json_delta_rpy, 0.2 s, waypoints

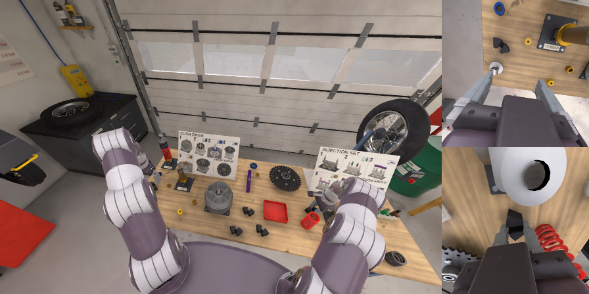R 487 -425 43, -2 10 -99, -99 -14 0, 34. L 398 503 184, 0 0 -100, 0 -100 0, 94. Base. Camera 24 17 880, 71 15 -69, 21 -98 0

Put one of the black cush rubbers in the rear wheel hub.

{"right": {"position": {"x": 1.1, "y": -0.2, "z": 19.0}, "rotation": {"roll": -0.1, "pitch": -0.1, "yaw": 0.0}, "grip": 0.22}, "left": {"position": {"x": 0.0, "y": 0.5, "z": -0.2}, "rotation": {"roll": 0.0, "pitch": -0.1, "yaw": 0.0}}, "base": {"forward": 0.3, "left": -0.3, "turn_left": 0.0}}
